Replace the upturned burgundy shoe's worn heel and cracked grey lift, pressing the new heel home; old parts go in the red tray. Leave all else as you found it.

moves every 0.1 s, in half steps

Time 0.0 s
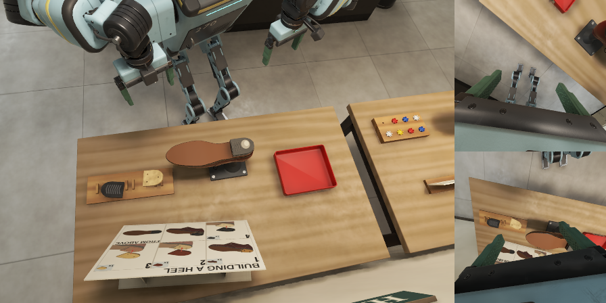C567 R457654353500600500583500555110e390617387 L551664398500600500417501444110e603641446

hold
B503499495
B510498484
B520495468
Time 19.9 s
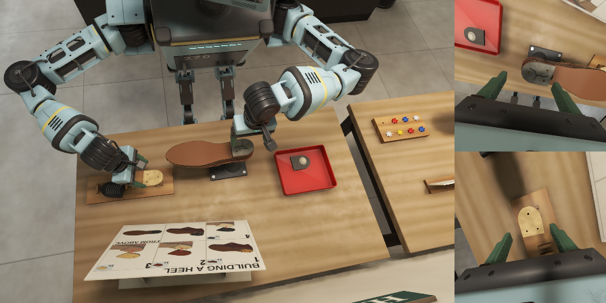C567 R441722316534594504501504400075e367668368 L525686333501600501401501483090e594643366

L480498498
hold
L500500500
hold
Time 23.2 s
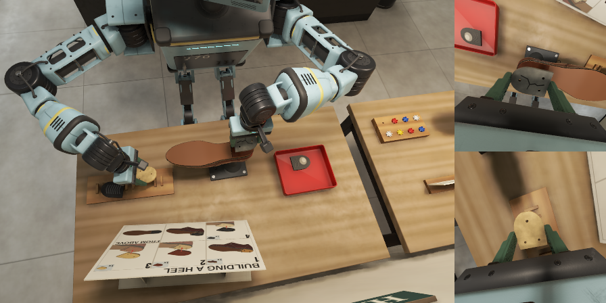C567 R442722316532595503503502400056e368668367 L525685331501600500401501483072e593643366

R506422501500496504500 L568480482
R506402501499496506500 L587490479
R506394501499496506500 L598508476
R509394501500496507500e517458480 L601526478e558516536
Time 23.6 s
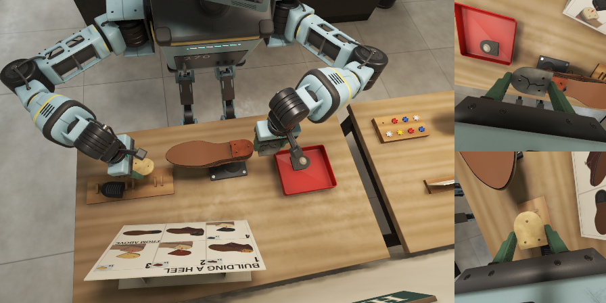C567 R443701316528596503506502400056e369663364 L544685327500600500401500483072e603644371

R523400504499496509500e527456470 L598544479
R544408507499496509500e540460459 L593554480
R572436512499496509500e552464452 L590562481
R592464513498496508500 L588560477
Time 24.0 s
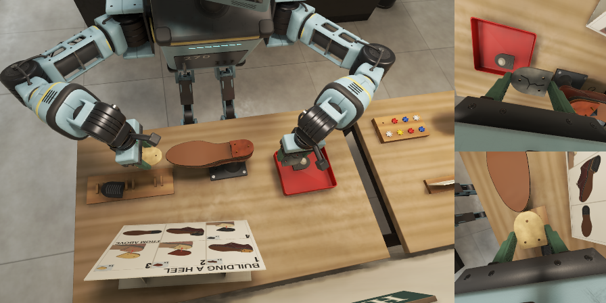C567 R454684318521598503508501400056e377654356 L564697323500600500401501483072e614650379

R606488516498496508500 L588564477
R611496517498496508500 L586566476
R612502519499494509500 L579564479
R611502521500496507500 L568558482
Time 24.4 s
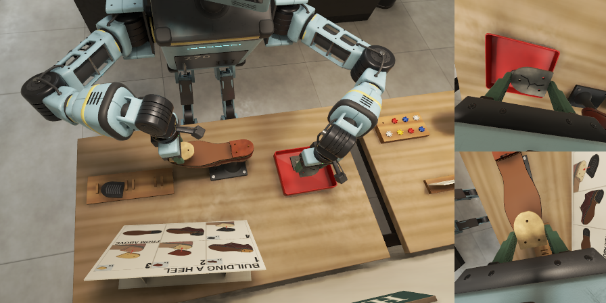C567 R478684323514599503512501401056e396650345 L582710318500600500401500483072e621657385

R608502522499496506500e597478462 L552546487
R604502520497496505500 L536530491
R597500517499496506500 L516514496
R588498517499496506500
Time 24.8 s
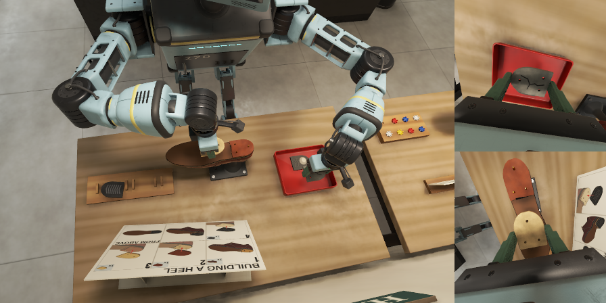C567 R500684327509600502515501401056e417646338 L588716317501600500401501483072e622661387

R566496513 L500500500
R545498510499498502500
R523500504
hold
